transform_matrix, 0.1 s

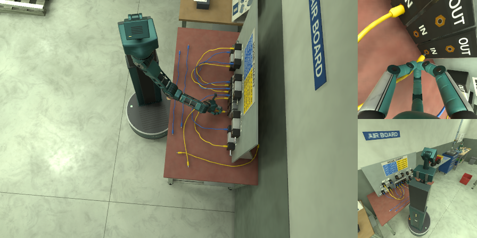R 362 495 55, 26 68 -68, 93 1 37, 0, tips 0 -9 154, 5 3 152, -9 5 154. Base. Camera 973 -48 2122, -29 10 -95, 25 97 3
matrix: -0.256 0.930 0.265 0.362 0.729 0.006 0.685 0.495 0.635 0.369 -0.679 0.055; gripper: 0.000; thumb: 0.000 -0.009 0.154; index: 0.005 0.003 0.152; middle: -0.009 0.005 0.154
base: 0.000 0.000 0.000

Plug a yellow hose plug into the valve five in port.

matrix: -0.257 0.929 0.266 0.364 0.728 0.005 0.686 0.500 0.636 0.370 -0.677 0.054; thumb: 0.000 0.000 0.150; index: -0.003 -0.001 0.147; middle: 0.002 -0.001 0.148
